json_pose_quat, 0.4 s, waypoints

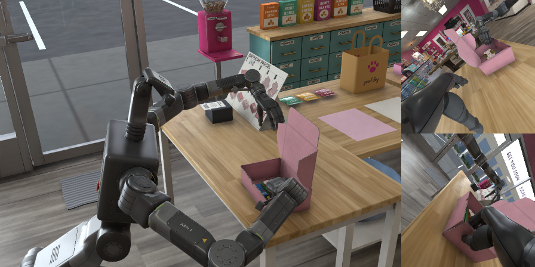R 542 -113 821, 20 36 -91, -20 93 32, 5, tips 15 35 125, 22 54 126, 4 55 125, -13 57 122, -27 58 109. L 636 338 890, 8 -25 -97, -30 92 -26, 96, tips 15 12 123, 21 -104 125, 4 -107 126, -13 -107 121, -28 -104 102. Base. Camera 152 -1347 1738, 10 89 -45, 99 -14 -5
{"right": {"position": [0.542, -0.113, 0.821], "rotation": [0.118, -0.082, 0.975, 0.172], "gripper": 0.005, "thumb": [0.015, 0.035, 0.125], "index": [0.022, 0.054, 0.126], "middle": [0.004, 0.055, 0.125], "ring": [-0.013, 0.057, 0.122], "little": [-0.027, 0.058, 0.109]}, "left": {"position": [0.636, 0.338, 0.890], "rotation": [0.019, -0.153, 0.980, -0.128], "gripper": 0.096, "thumb": [0.015, 0.012, 0.123], "index": [0.021, -0.104, 0.125], "middle": [0.004, -0.107, 0.126], "ring": [-0.013, -0.107, 0.121], "little": [-0.028, -0.104, 0.102]}, "base": [0.000, 0.000, 0.000]}

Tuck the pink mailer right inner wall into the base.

{"right": {"position": [0.542, -0.112, 0.819], "rotation": [0.119, -0.083, 0.975, 0.166], "gripper": 0.000, "thumb": [0.020, 0.070, 0.108], "index": [0.019, 0.033, 0.117], "middle": [0.005, 0.047, 0.120], "ring": [-0.012, 0.051, 0.119], "little": [-0.027, 0.056, 0.108]}, "left": {"thumb": [0.016, 0.012, 0.123], "index": [0.021, -0.106, 0.125], "ring": [-0.013, -0.106, 0.121], "little": [-0.029, -0.104, 0.103]}}
